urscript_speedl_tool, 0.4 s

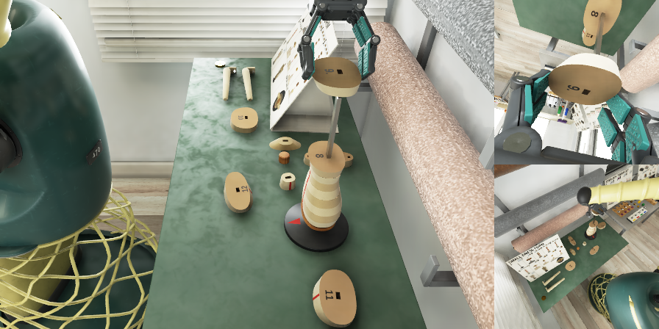R 141 310 577, 0 73 -68, 100 1 0, 77. Base. Camera 698, 0 66 75, 100 -1 0

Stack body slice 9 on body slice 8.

speedl(in_tool([0.013, 0.012, 0.017, 0.00, 0.00, 0.00]), a=5)
rq_move(114)
set_base([0.000, 0.000, 0.000])
